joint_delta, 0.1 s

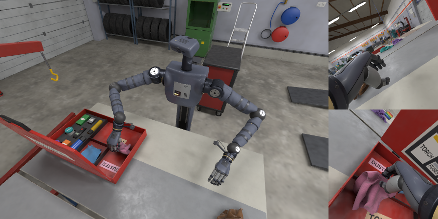R joints 62 58 -73 104 46 -62 52, 579 -282 84, -1 0 -100, 100 0 -1, 2, tips 14 42 123, 21 60 125, 4 58 124, -13 55 123, -27 57 110. L joints -4 69 -18 109 10 -8 62, 540 337 88, 52 -27 -81, -81 15 -57, 35, tips 15 -22 124, 21 -72 125, 4 -72 125, -13 -72 122, -28 -75 110. Torso joints 709. Base. Camera 1011 229 982, -69 -28 -67, -38 92 1

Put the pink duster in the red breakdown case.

R501479501463499512487498t503516493i500489496m501496498r500499500l500500500 L500500500500500500500499t500500500i500500500l500501500 B500500500
